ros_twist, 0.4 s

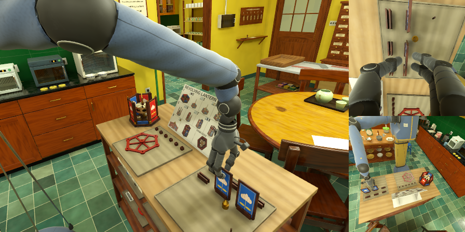R 793 -711 143, -1 -1 -100, -100 1 1, 22, tips 0 -23 176, 15 22 178, -15 22 178. Base. Camera 307 -1088 679, 52 72 -45, 80 -60 -5

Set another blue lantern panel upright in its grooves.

twist: {linear: {x: 0.000, y: -0.001, z: -0.028}, angular: {x: 0.00, y: 0.00, z: 0.00}}
gripper: {position: 0.012}
thumb: {thumb_x: 0.000, thumb_y: 0.012, thumb_z: 0.000}
index: {index_x: 0.000, index_y: -0.009, index_z: 0.000}
middle: {middle_x: 0.000, middle_y: -0.009, middle_z: 0.000}
cmd_vel: {linear: {x: 0.000, y: 0.000}, angular: {z: 0.000}}
